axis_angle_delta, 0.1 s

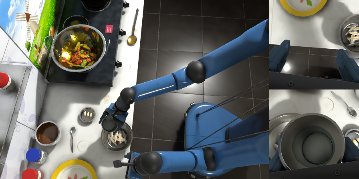R 740 123 117, 42 45 -79, 88 -42 23, 79. L 629 328 234, 43 9 -90, -9 -99 -14, 94. Camera 568 379 1278, 5 -37 -93, -100 -9 -2

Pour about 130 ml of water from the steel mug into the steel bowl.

right position: 0.2 0.4 0.2; rotation: -0.26 -0.35 0.90 0.9; gripper: 7.0
left position: 0.0 0.0 0.0
